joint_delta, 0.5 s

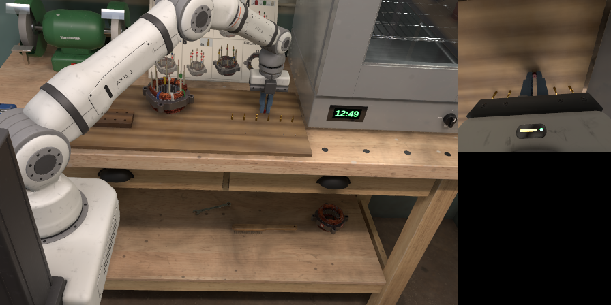R joints 43 62 59 0 59 -44, 576 -483 31, 0 0 -100, 2 -100 0, 7. Torso joints 569. Base. Camera -548 -306 767, 77 -6 -63, -1 -100 7

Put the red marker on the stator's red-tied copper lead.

R485451548500501516493
